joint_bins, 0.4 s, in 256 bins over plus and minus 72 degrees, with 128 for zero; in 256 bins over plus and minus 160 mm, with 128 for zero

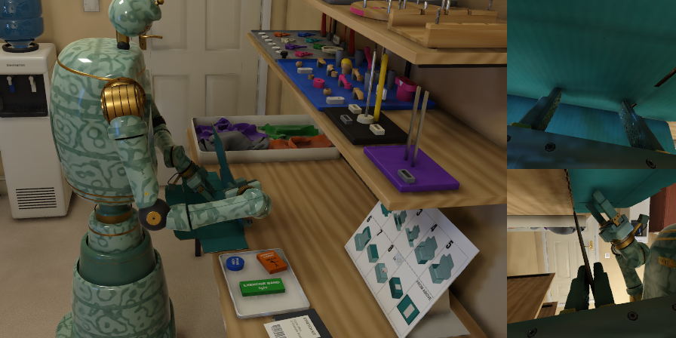R joints 15 17 2 92 142 -127 -48, 390 -147 899, -15 97 -21, -96 -19 -20, 8. L joints 24 24 -78 113 12 -100 108, 351 48 758, 65 -4 -76, 7 100 0, 80. Torso joints 332. Base. Camera 117 -1636 1689, 20 88 -43, 98 -20 4

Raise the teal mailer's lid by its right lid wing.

141 127 125 110 120 141 154 21 128 128 128 128 128 128 128 186 128 128 128 128
